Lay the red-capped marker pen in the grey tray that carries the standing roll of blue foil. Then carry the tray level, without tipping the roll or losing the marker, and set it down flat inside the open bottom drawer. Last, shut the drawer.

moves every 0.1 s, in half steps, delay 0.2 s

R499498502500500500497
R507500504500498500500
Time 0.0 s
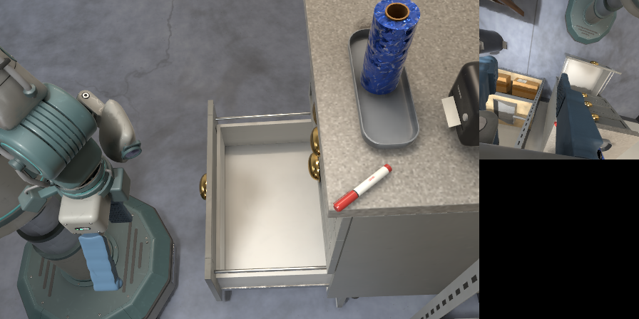C561 R441668313500600500498500600090e392528344

R520502511500496500492
R545508518502490499500
R573514526502486499492
R595518531502482499500
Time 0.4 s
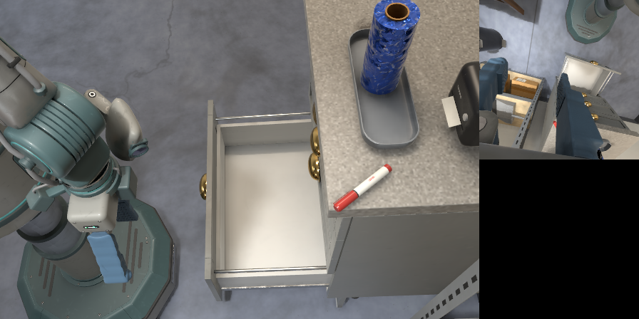C561 R444668315500600500496500600080e393529344

R605518535502480499493
R605518537504480499500
R607516536504480499492
R609516536504480499500
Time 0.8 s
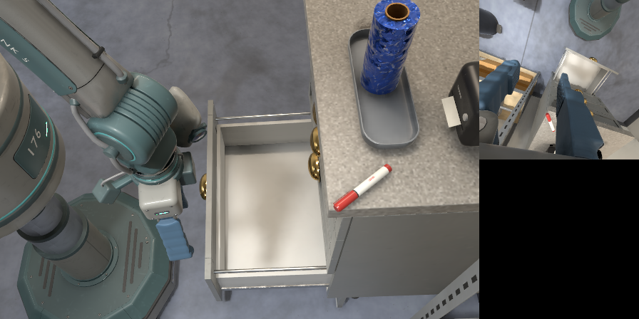C561 R464673321499600502483498598064e405535345

R610516537502480499493
R608516538501480498500
R608516538503478497492
R607516536504478499500
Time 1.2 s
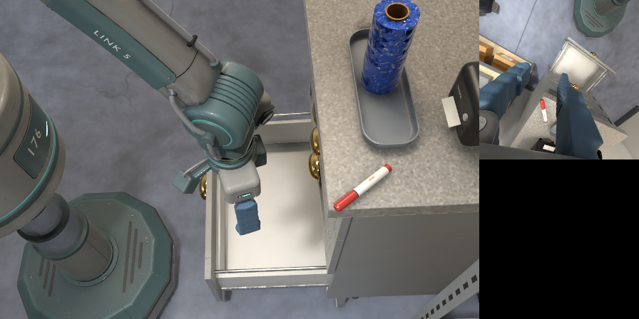C561 R487677328497600503469496595049e419546347

R609520534504480499500
R607524534504480499500
R605530537504478499500
R596536533502478499500
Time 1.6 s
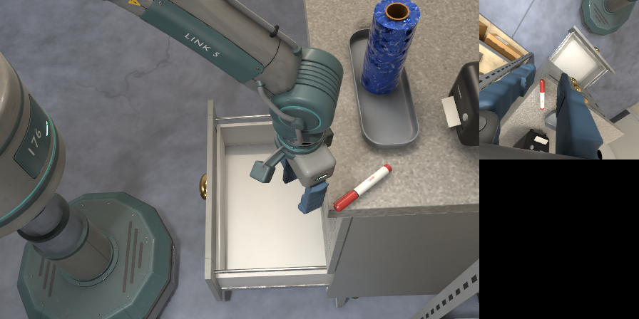C561 R510681336496600506455493589041e433561350

R584544529501480498503
R558542520501484498503
R531536512501490498503
R510522505501494498497
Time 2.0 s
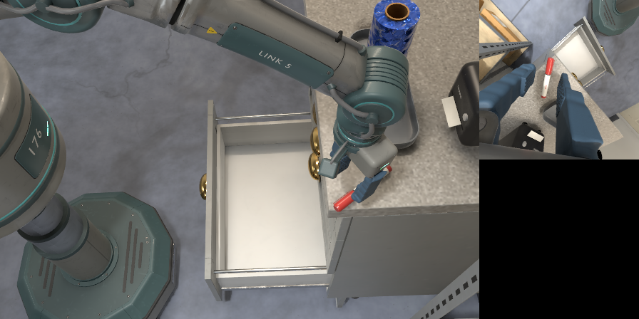C561 R529689342495600506442492581041e445583353

R501510502
hold
hold
hold
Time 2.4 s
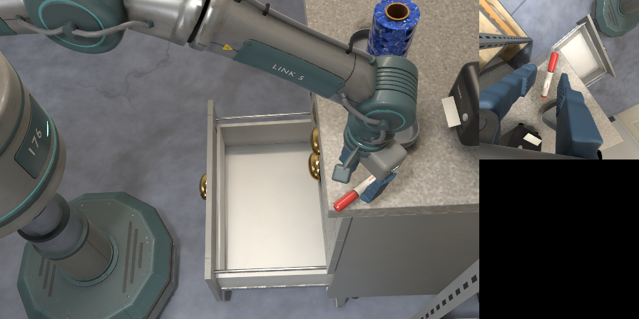C561 R531694343495600507439491579039e447593353

hold
R496496501
hold
R496502501
R499510502
R499526502499500496500
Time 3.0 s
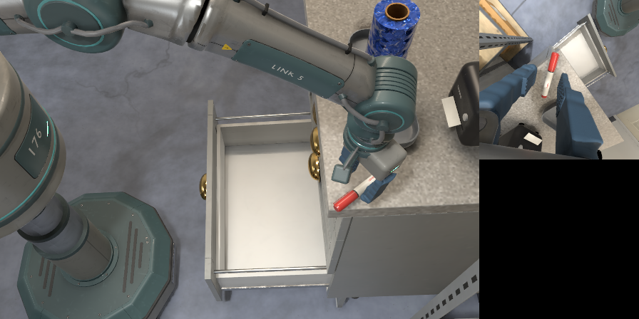C561 R531694343495600507439491579039e447592353

R499542504500500494500
R497556505500500494500
R497562505500502494500
R499556504500502494500
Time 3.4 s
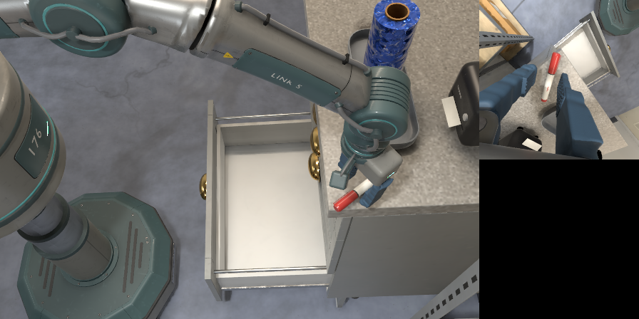C561 R532701344498600507439493579039e448594353

R499544504
R499530502
R497520503499500498483
R498510501
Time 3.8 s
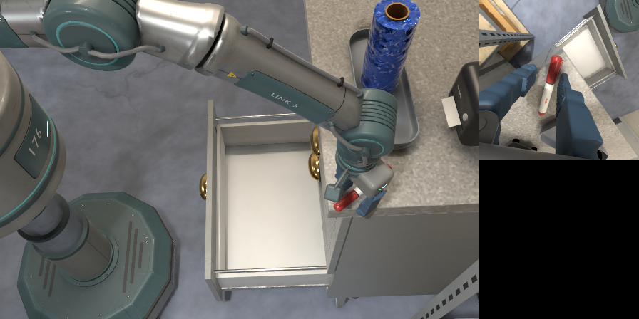C561 R532712344500600507439494579039e449600353

R501504498499500498475
R503504495
hold
R498504499
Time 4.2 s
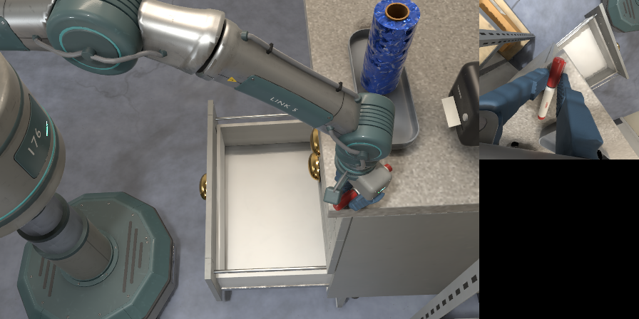C561 R533714344501600507439495579019e449603353

R496504499500500500493
R496504499500500500504
hold
hold
hold
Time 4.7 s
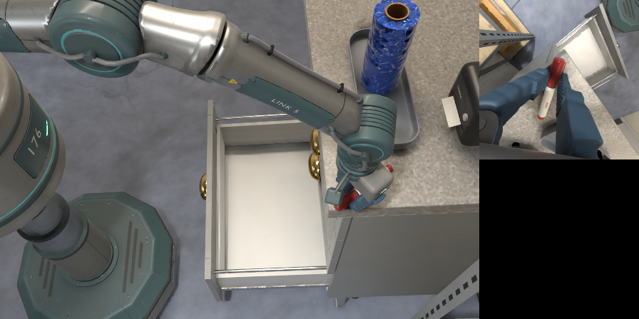C561 R533714344501600507440495580019e450604353

R496490499
R496476499
R499450502499496498500
R500432508497494497500
R515428521494488495500
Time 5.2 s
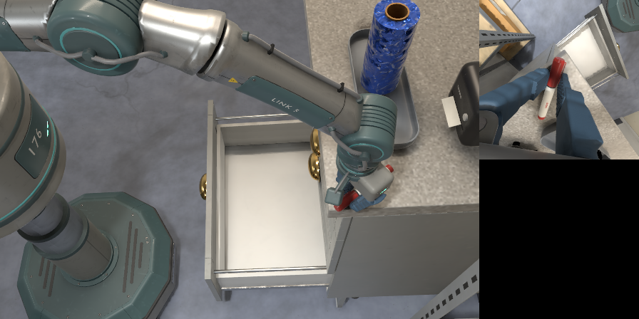C561 R533712343501600507440495580019e449602353

R530440535492480494500
R547454552489474491500
R560464567486470488500
R563470577488468487500
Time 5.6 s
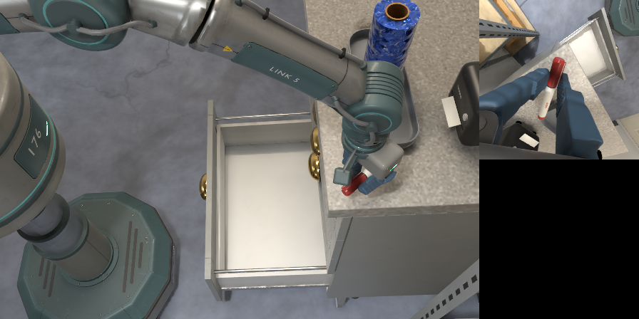C561 R536700347504600504433500574019e448594356

R560478580489468485500
R552488582491468484500
R542498583491468484500
R528512571493470485500
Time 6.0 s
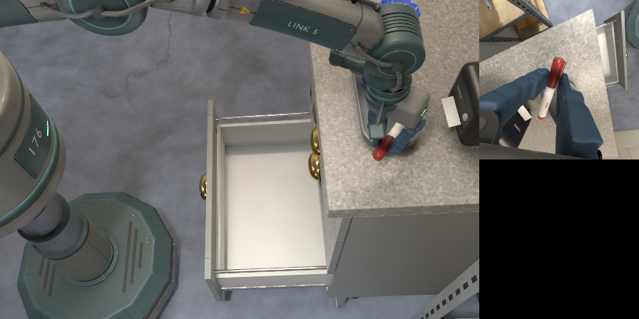C561 R549694362512599497419512557019e450599366

R516524554496476489500
R506528532498484492500
R499528517498490494500
R497514505
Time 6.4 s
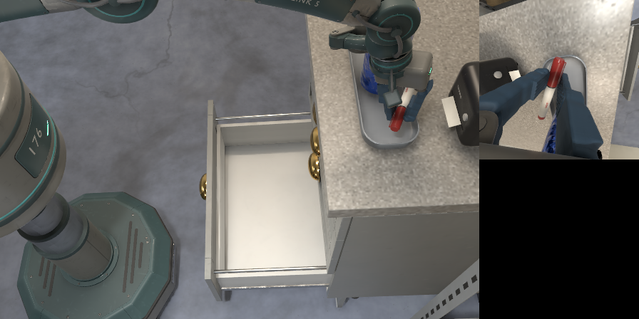C561 R556696376522597496410522538019e451603374

R496504499
hold
hold
hold
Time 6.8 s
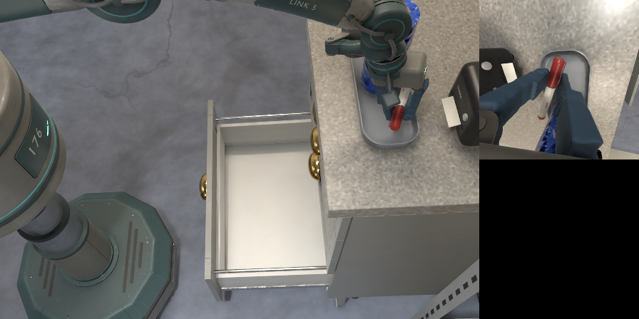C561 R556700379525597496409525534019e451604376

hold
R495494497
R493492498
hold
R494496500
hold
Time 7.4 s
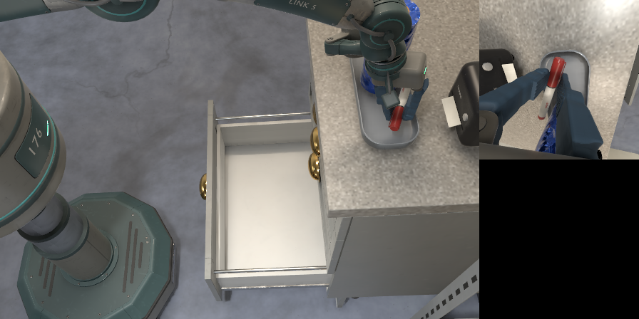C561 R556700379525597496409525534019e451603376

hold
R495496497502496499500
R496496493502490499500
R497496484500482500500
R498498480500476500500
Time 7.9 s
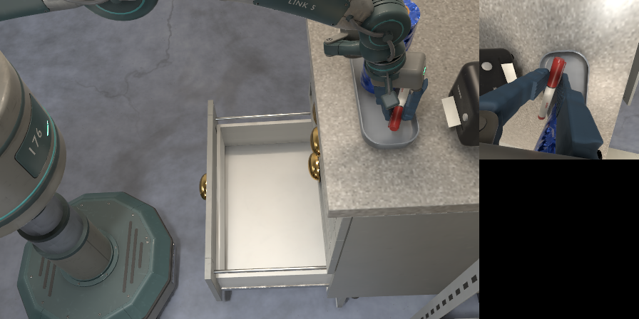C561 R556700378525597497409525533019e451603375

R497500478499468498500
R495500478501464498500
R497500482501460498500
R496502487500460500500
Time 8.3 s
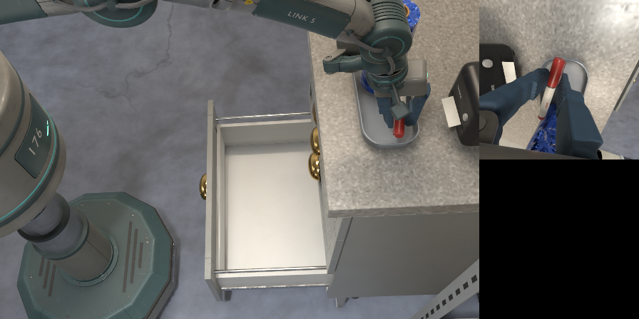C561 R556700374526597501404525514019e451602372

R496504493500460500500
R496506501499462498500
R495508510501462498500
R495508516499462498500
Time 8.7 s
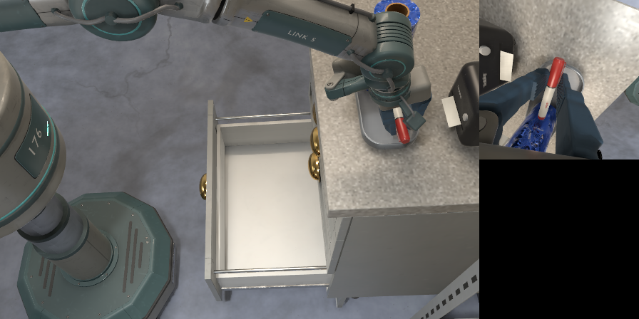C561 R556701372525597508404525490019e451604368

R495508518499462498500
R494510521500466500500
R495510516502474499500
R493510511502482499500
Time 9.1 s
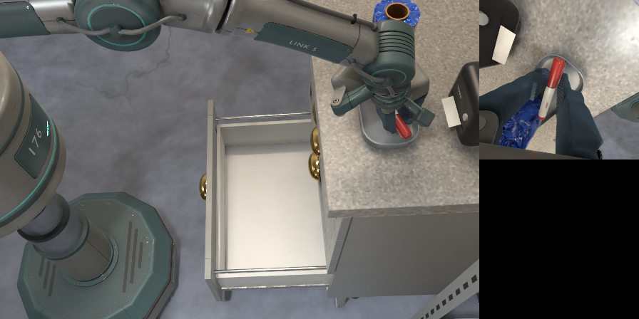C561 R556704375522596515412527461019e451608367

R495516506
R494526502
R494528500
R494518500499500498514
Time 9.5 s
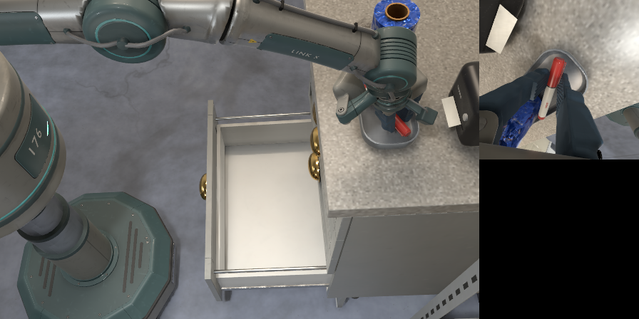C561 R556707377520596518416527452019e452614367

R496506499499500498507
R496500501
hold
hold
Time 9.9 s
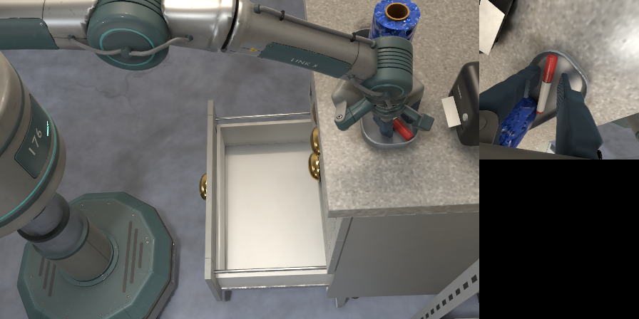C561 R556711377521596518416527452032e452618367

hold
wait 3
R492496500
hold
R492496502
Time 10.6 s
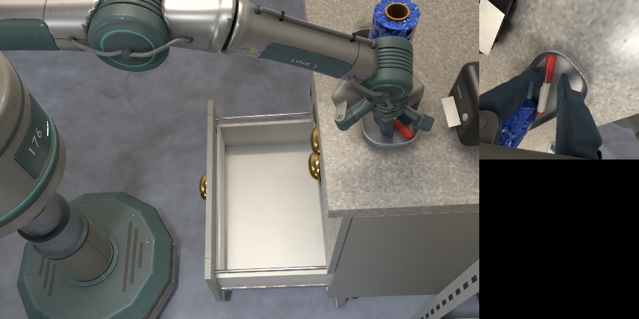C561 R556712377521596518416527452026e452619367

hold
hold
hold
R494480500
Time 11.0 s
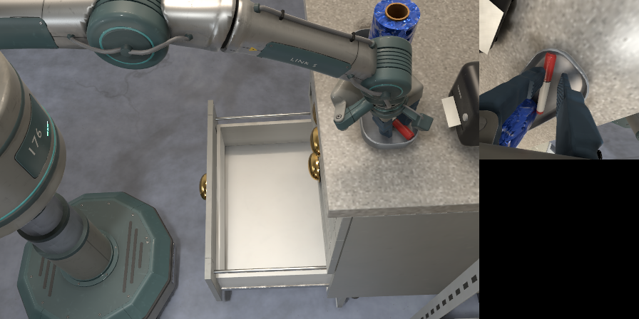C561 R556712377521596518416527452026e452617367

R494462500
R494438500498502501500
R490428501497506503503
R485432505495514506500
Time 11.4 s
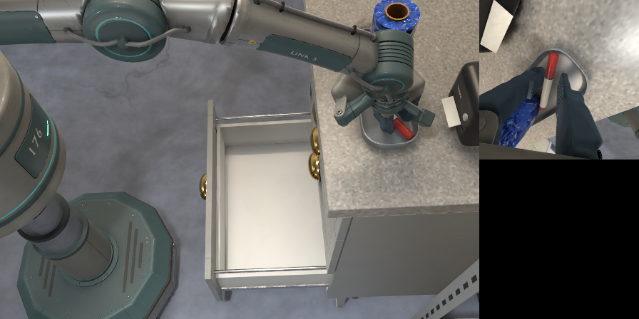C561 R555707377521596518416527453026e452614367

R475450506495522510493
R466472506491528513500
R461484508490532516487
R457496509490534516500
